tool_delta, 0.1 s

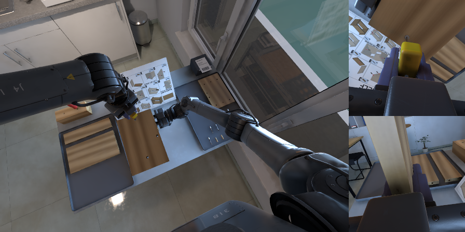R -160 752 213, -93 -1 -37, -37 0 93, 20. L -176 556 206, -1 100 0, -66 -1 -75, 26. Base. Camera 959, 0 94 33, 100 0 0

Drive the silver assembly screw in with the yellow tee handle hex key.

R500501500500500501480 L499499500501500500474 B500500500
